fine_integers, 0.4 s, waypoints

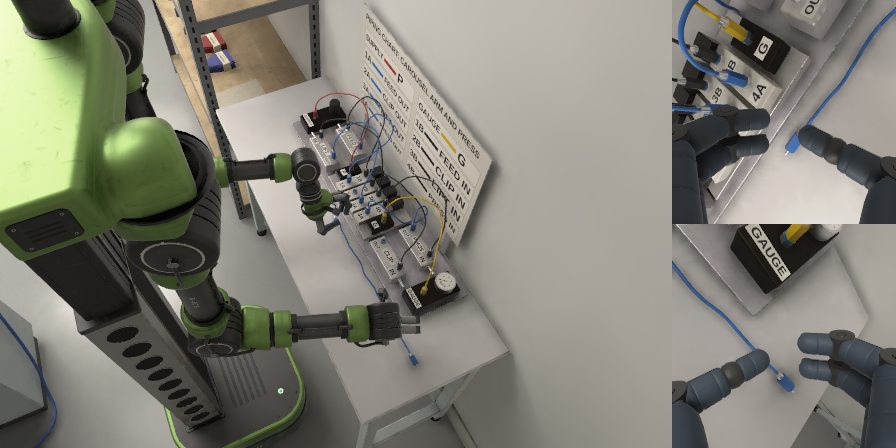R 481 -291 877, 64 -1 -76, 66 -51 56, 22, tips 0 -20 129, 12 19 130, -12 19 130. L 480 74 873, 60 -11 -80, -74 -45 -49, 21, tips 0 20 129, 12 -19 130, -12 -19 130. Base. Camera 115 -655 2105, 23 49 -84, 91 -42 0
48084,-29078,87705,23174,13174,8415,2152,0,-1994,12947,1151,1870,13031,-1151,1866,13035,47967,7365,87313,-23371,14880,-8677,2139,0,1969,12948,1151,-1897,13045,-1151,-1863,13048,0,0,0

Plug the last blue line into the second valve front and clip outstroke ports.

47979,-31534,89055,21680,14566,7679,2225,0,-2057,12955,1151,1924,13021,-1152,1855,13042,47848,8453,88700,-19131,14875,-9065,2219,0,2040,12920,1151,-1871,13014,-1151,-1892,13066,1,-3,-1
